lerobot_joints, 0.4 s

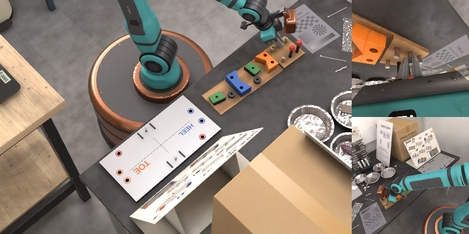R joints -14 -19 133 12 35 -21, 528 144 45, 47 24 -85, -46 89 0, 10. Camera 861 -1051 1528, -29 42 -86, 85 52 -4
{"j1.pos": -13.9, "j2.pos": -18.7, "j3.pos": 132.8, "j4.pos": 12.3, "j5.pos": 35.0, "j6.pos": -21.5, "grip.pos": 9}

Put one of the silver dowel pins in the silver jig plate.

{"j1.pos": -9.9, "j2.pos": -23.1, "j3.pos": 130.5, "j4.pos": 8.7, "j5.pos": 41.1, "j6.pos": -15.6, "grip.pos": 0}
